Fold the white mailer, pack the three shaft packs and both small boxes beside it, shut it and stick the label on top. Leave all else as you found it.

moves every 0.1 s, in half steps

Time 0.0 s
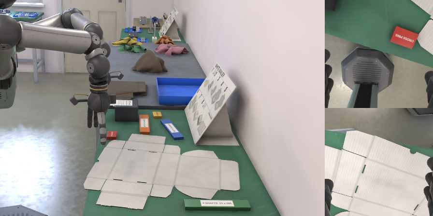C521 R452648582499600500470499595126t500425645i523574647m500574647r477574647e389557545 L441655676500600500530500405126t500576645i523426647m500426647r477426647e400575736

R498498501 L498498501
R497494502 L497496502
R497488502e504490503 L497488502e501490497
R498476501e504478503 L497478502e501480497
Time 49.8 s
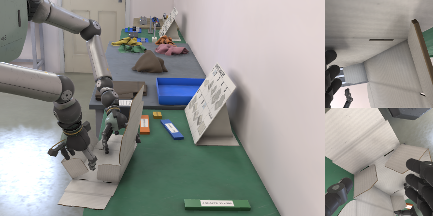C521 R441658549506588546427472562077t500452645i523547646m500547647r477547647e382564474 L468678624530550419595479522109t500565645i523435646m500438647r477438647e421586728

R488512445528566546500t500487500i500512500m500512500r500512500 Lt500497500
R487528452537566546500t500488500i500512500m500512500r500512500 Li500502501
R486534459540564542500t500490500i500509500r500509500 Lt500498500
R486532462539560540500 Lm500499500r500499500
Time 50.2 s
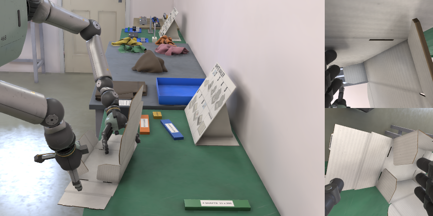C521 R439663539504576565478437574104t500439645i523561647m500561647r477561647e373567471 L468678624530550419595480522109t500564645i523435646m500438647r477438647e421586728

R487526468531548531500 Lt500499501i500502501
R491518480520532519500
R495508491510518510500 Lt500499501
hold
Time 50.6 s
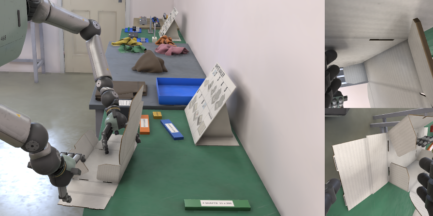C521 R437667534511565575509424564109t500436645i523563647m500562647r477563647e368570471 L468678624530550419595480522111t500566645i523435646m500437647r477437647e421586728

Lt500497500
Lt500495501i500503501m500501500r500501500
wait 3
Lt500497501
hold
hold
Lt500493501i500504501m500502500r500502500
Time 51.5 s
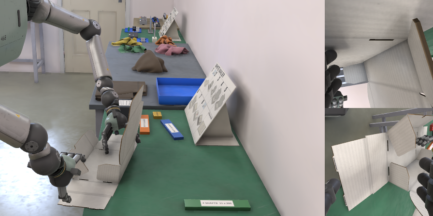C521 R437667534511565575509424564109t500435645i523563647m500562647r477563647e368570471 L468678624530550419595480522110t500565645i523435646m500438647r477438647e421586728

Lt500484502i500509502m500507501r500507501
Lt500473502i500515503m500512502r500512502
Lt500472501i500517503m500512502r500512502
Li500517502m500510501r500510501
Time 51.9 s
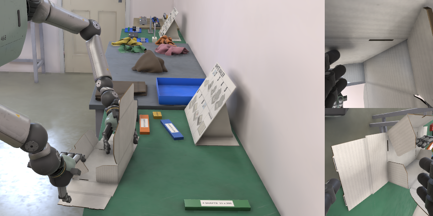C521 R437667534511565575509424564109t500435645i523563647m500562647r477563647e368570471 L468678624530550419595479522085t500550647i523442648m500447648r477448648e421586728

Lt500487499i500510500
Lt500496499i500504499m500501499r500501499
Lt500502499
Lt500503499i500501499m500500499r500500499
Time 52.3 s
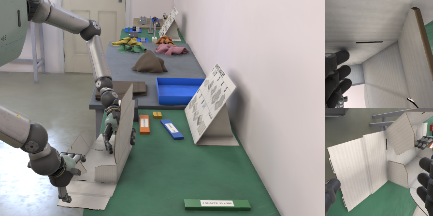C521 R437667534511565575509424564109t500435645i523563647m500562647r477563647e368570471 L468679624530550419595478522073t500542646i523451647m500452648r477452648e421586728

Lt500502499i500502499m500501499r500501499
Lt500501499
Lt500501499
R497502504 Lt500502499i500501500
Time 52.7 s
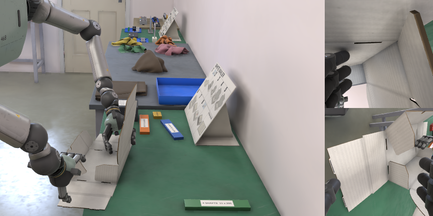C521 R437667534511565575509424564109t500435645i523563647m500562647r477563647e368570471 L468679624530550419595479522076t500546645i523452646m500453647r477454647e421586728

R497510502500498500500 Lm500499500r500499500
R496524500e522508506 Lt500501500i500500501
R495542498500496500500
R495554503500494500500
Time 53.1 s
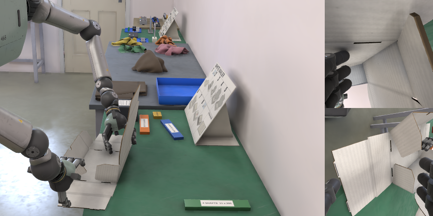C521 R437672534509565576508424564109t500435645i523563647m500562647r477563647e371572472 L468679624530550419595478522079t500549645i523452647m500452647r477453647e421586728

R494554510
R497540520500498500500
R499520535 Lt500499500m500499500
R501498543
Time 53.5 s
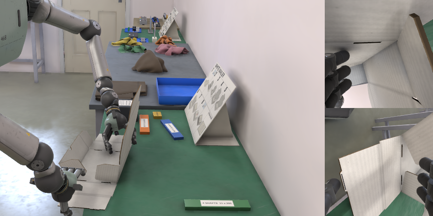C521 R436681538507564576507423564109t500435645i523563647m500562647r477563647e376578475 L468679624530551419595479522080t500550645i523452647m500452647r477453647e421586728

R502476536 Lr500499500
R500458525499498498500
R501446518494494494500
R499442519487490489500
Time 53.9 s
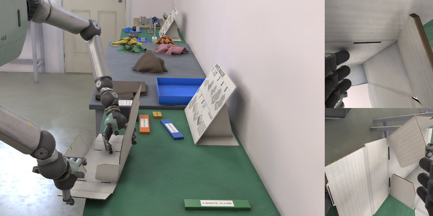C521 R437674544507566575504425566110t500435645i523563647m500562647r477563647e374575473 L468679624530551419595479522080t500550645i523452647m500452647r477452647e421586728

R498444524479482482500t500501500
R490454531472474474500
R479466537466468464500
R469478538463464459500 Lt500499500
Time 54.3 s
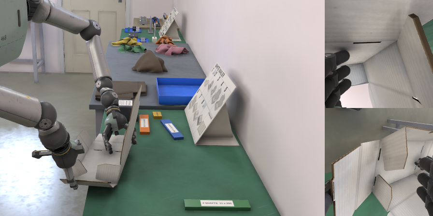C521 R435664550509578562478441578109t500435645i523563647m500562647r477563647e372569471 L468679624530550419595479522080t500550645i523452647m500452647r477452647e421586728

R465482540461460455500
R465486540459460456500e510494501
R468492536458460457500e522500506
R473496534457460460500e534508511
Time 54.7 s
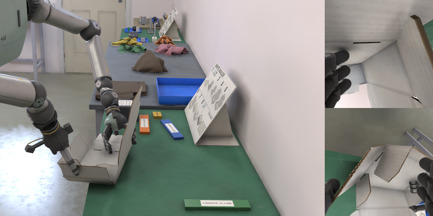C521 R428662557522589540441479578110t500435645i523563647m500563647r477563647e373567471 L468679624530551419595479522081t500550645i523451647m500452647r477452647e421586728

R480504530457460464500t500501501
R484510525454458466500
R486514519452458467500t500502501
R488514520453460469500
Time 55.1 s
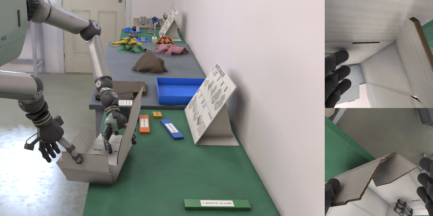C521 R425663562537591519419521555110t500435645i523563647m500563647r477563647e384572476 L468679624530551419595479522081t500550645i523450647m500452647r477452647e421586728

R490514524454462475500t500502500
R496512525455464482500e620538595
R505510525463472487500e628528614
R512508525473480492500e622504627
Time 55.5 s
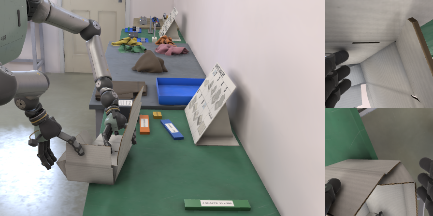C521 R425665567548588502414546522109t500436645i523563647m500563647r477563647e406580494 L468679624530551419595479522081t500550645i523450647m500452647r477452647e421586728

R513508523476484498500e623466637
R524506519481490499500e598444613
R537506516488496502500e553448562
R537508516495500507500t500499500e519466521
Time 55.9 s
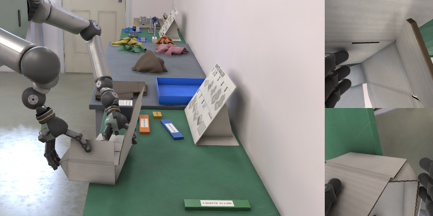C521 R430666571549587496413549508109t500437645i523563647m500563646r477563647e425571515 L468679624530550419595479522081t500550645i523450647m500452647r477452647e421586728

R538510518500502512500e504480500
R539510520502502515500
R540510521503500521500t500499500r500499500
R537516521503500535500t500499500
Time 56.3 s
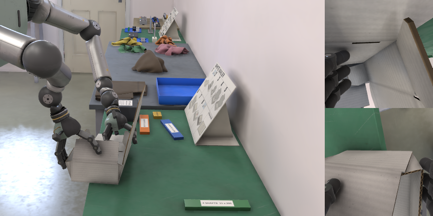C521 R437669575540592496409540508111t500435645i523563646m500564646r477565646e425568514 L468679624531550419595479523082t500552644i523452647m500452647r477452647e420586728

R529522518505500545500r500498500
R506524510502494540500
R487524501499484526500t500503501e496514497
R469524497496476509500t500506502e493522492
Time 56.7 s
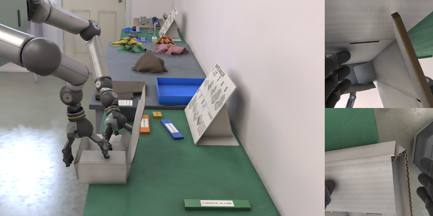C521 R440671577519598497402519504119t500427642i523563646m500563646r477563646e425567513 L468679624531550419595479523082t500552645i523453647m500452647r477452647e420586728

R460526497496470500500t500511503e495520498
R459522500496474500500t500516505
R466518501495482503500t500521506
R475516500497488506500t500525507
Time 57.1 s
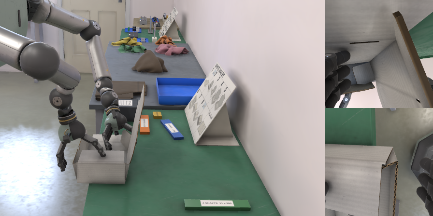C521 R435673576526596497404526488124t500421640i523563646m500563646r477563646e424569513 L468679624530550419595479522081t500551645i523452647m500452647r477452647e420586728

Rt500527507
Rt500529507
Rt500531507
Rt500533507
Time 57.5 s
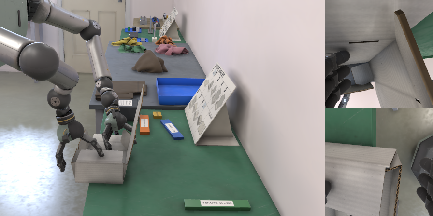C521 R435673576527596498405527487121t500424641i523563646m500563646r477563646e424569512 L468679624530551419595479522081t500551645i523452647m500452647r477452647e421586728

Rt500535506 L497508499
Rt500536506 L497512499
Rt500536505 L498516501
Rt500537505 L498520501
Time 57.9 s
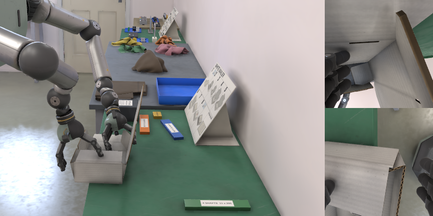C521 R435672576528596498405528487117t500428643i523563646m500563646r477563646e424569512 L468679624529550419595479522081t500550645i523452647m500452647r477452647e421586728

Rt500538504
Rt500538504 Lt500499500i500499500
Rt500538503
Rt500538503
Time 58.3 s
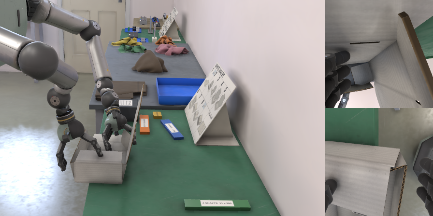C521 R436672577529596498405528487114t500431644i523563646m500563646r477563646e424569512 L468679624529550419596480521081t500550645i523453646m500452647r477452647e421586727

hold
Rt500538502
Lt500492500
Lt500485500
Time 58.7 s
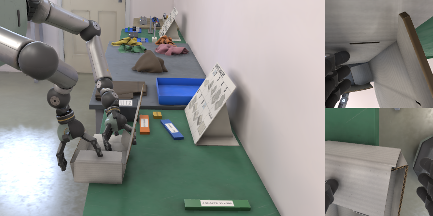C521 R436672577529596498405529487112t500433644i523563646m500563646r477563646e424569512 L468679624529550419596480522080t500549645i523452645m500452647r477452647e421587727

hold
hold
hold
hold
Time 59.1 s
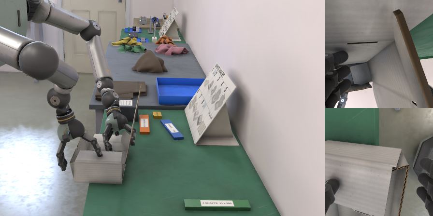C521 R436672577529596498405529487111t500434644i523563646m500563646r477563646e424569512 L468679624529550419596480522071t500541645i523450645m500452647r477452647e421586727

hold
hold
hold
hold
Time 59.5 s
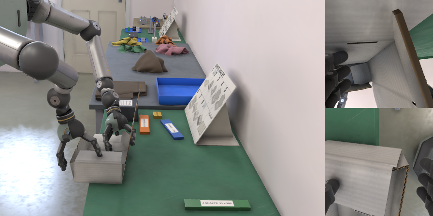C521 R436672577529596499405529487111t500434644i523563646m500563646r477563646e424569512 L469679624529550419596480522071t500540645i523450645m500452647r477452647e421586727

R478512498t500534501
R480502497497498515500
R493500495499504507500t500531501
R507500492503512498500t500525501
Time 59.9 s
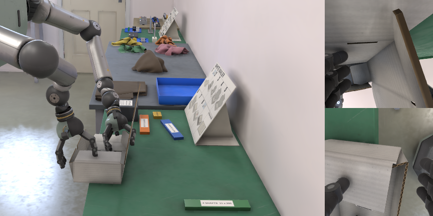C521 R435670577530595499405529489094t500451646i523563646m500563646r477563646e424568512 L468679624529550418596480521070t500540645i523450645m500452647r477452647e421586727

R516500488506518494500t500517501
R524498489507518492500t500507501
R527498492505512493500t500498501
R527502494t500489501
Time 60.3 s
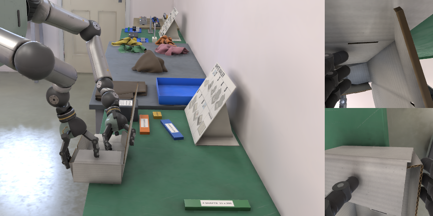C521 R440669575536593500407536499085t500461648i523564646m500563646r477563646e422568509 L468679624529550419596480522069t500539645i523451645m500452647r477452647e421586727

R521502497500504500500t500485500
R513502499t500482498i500499500
Rt500482497
R502502499t500483497
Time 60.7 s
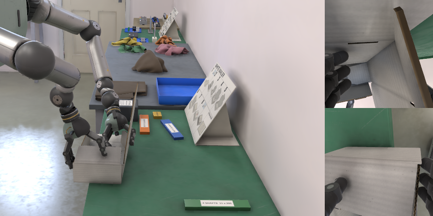C521 R443669575536593499407536500103t500443646i523564646m500564646r477563646e422568509 L468679624529550419596480522069t500539645i523451645m500452647r477452647e421586727

R502502499t500485497r500499501
Rt500488498i500498501
Rt500491498r500499501
Rm500499501
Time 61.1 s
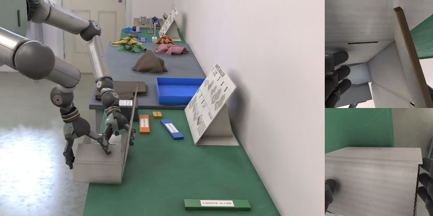C521 R443669575536593499407536500116t500430644i523564647m500564646r477564647e422568509 L468679624529550419596480522069t500538645i523451645m500452647r477452647e421586727

Rt500497499
Rt500499500m500498501
Rt500503501m500499500
Rt500510503i500497501m500497501r500498501 Lt500493500
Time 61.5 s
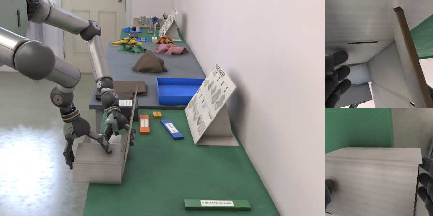C521 R443669575536593499407536500117t500429644i523563647m500564647r477564647e422568509 L468679624529550419596480522069t500538645i523451645m500452647r477452647e421586727

Rt500515503i500495501m500495501r500495501 Lt500489500
Rt500518503i500493501m500493501r500493501 Lt500485499
Rt500510502i500496501m500496501r500496501 Lt500485498
Rt500503500i500498500m500498500r500499500 Lt500487497
